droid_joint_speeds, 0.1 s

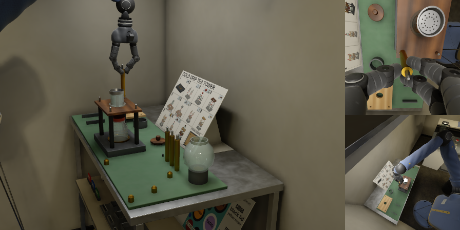R joints 133 14 -116 102 -68 40 -14, 692 32 319, -6 -1 -100, -99 -16 6, 0, tips 0 -12 175, 15 15 177, -15 6 177. Torso joints 603. Base. Camera 482 -1605 643, 24 92 -31, 97 -25 1

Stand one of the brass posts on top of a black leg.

[-0.01, 0.00, 0.00, 0.02, 0.01, -0.02, 0.01, 1.00, 0.000, 0.000, 0.000, 0.000, 0.000, 0.000, 0.000, 0.000, 0.000, 0.000, 0.000, 0.000, 0.00]
